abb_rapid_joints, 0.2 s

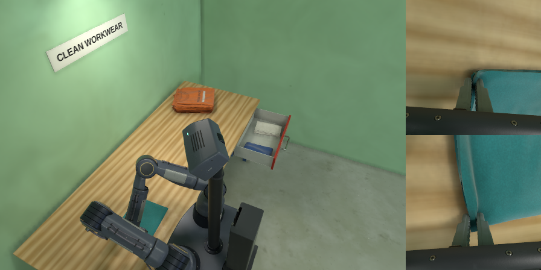R joints -32 74 19 95 -57 52 90, 335 93 823, 1 -19 -98, 5 -98 19, 10. L joints -7 60 -6 90 -8 30 14, 510 105 824, 1 -19 -98, 5 -98 19, 6. Torso joints 581. Base. Camera -226 523 2184, 32 -66 -68, -91 -42 -1
T_ROB_R: MoveAbsJ [-31.9,74.3,18.7,94.9,-57.2,52.4,89.6], vmax, fine, tool0;
T_ROB_R: g_MoveTo 10.5;
T_ROB_L: MoveAbsJ [-6.9,60.0,-6.0,90.5,-7.8,30.0,13.7], vmax, fine, tool0;
T_ROB_L: g_MoveTo 6.2;
Set_torso [580.9];
Set_base [0.0,0.0,0.0];

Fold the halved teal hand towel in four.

T_ROB_R: MoveAbsJ [-29.8,69.7,20.3,98.5,-56.2,51.1,88.3], vmax, fine, tool0;
T_ROB_R: g_MoveTo 5.8;
T_ROB_L: MoveAbsJ [-12.0,57.9,-8.8,90.8,-8.4,33.0,17.4], vmax, fine, tool0;
T_ROB_L: g_MoveTo 6.8;
Set_base [-0.1,0.0,0.0];
